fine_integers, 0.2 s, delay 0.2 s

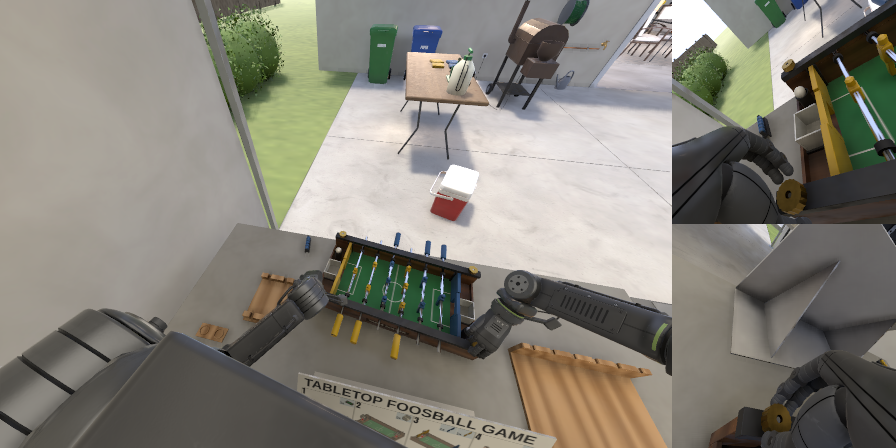R 400 -261 101, 0 0 -100, -90 43 0, 19, tips 11 23 104, 19 54 105, 5 54 105, -8 36 47, -18 35 43. L 387 189 101, 0 -1 -100, -90 -44 0, 38, tips 13 -14 104, 19 -65 105, 5 -65 105, -8 -34 55, -18 -33 50. Base. Camera 127 28 747, 62 24 -75, 36 -93 0
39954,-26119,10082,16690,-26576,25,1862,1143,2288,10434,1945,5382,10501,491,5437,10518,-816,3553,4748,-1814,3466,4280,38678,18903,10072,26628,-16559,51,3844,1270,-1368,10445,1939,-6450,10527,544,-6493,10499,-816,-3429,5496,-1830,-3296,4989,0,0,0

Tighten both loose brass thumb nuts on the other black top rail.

39944,-26068,10092,16713,-26570,39,350,1118,3778,9980,1850,4701,10300,489,4995,10373,-828,3497,4804,-1780,3410,4322,38571,18828,10152,26469,-16855,13,2872,1272,-1889,10445,1999,-5926,10528,544,-5993,10499,-818,-3429,5424,-1779,-3282,4943,-1,-2,-2
